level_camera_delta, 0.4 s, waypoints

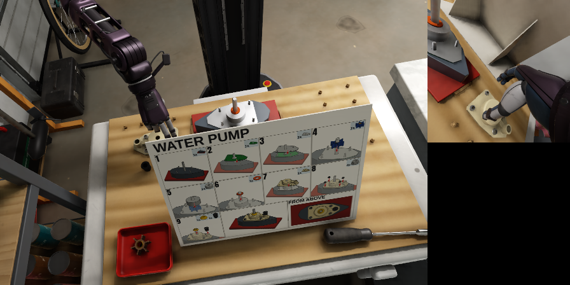R -195 641 390, 0 100 0, 39 0 -92, 69, tips 13 -1 105, 20 80 105, 6 80 105, -8 33 55, -18 33 50. Base. Camera 737, -10 88 46, 99 11 0

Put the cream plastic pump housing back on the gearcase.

R460517493500500500501t500500500m500500500r500500500l500500500 B500500500
